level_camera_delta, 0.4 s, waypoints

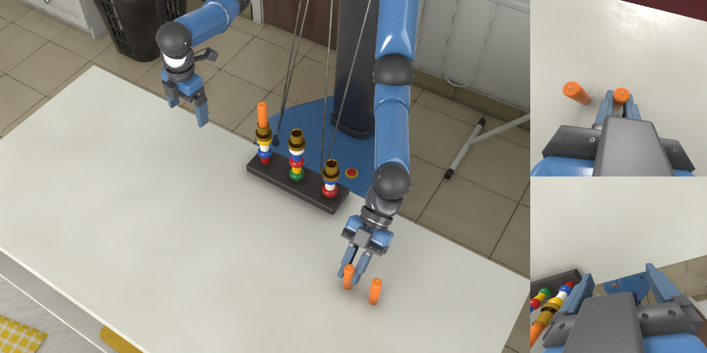R -234 1067 1066, 0 100 0, -74 0 67, 94. L 134 1167 654, -40 71 -58, -82 0 57, 21. Camera 1217, -3 78 62, 100 4 0

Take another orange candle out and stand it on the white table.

R500500500 L499502500500500500497
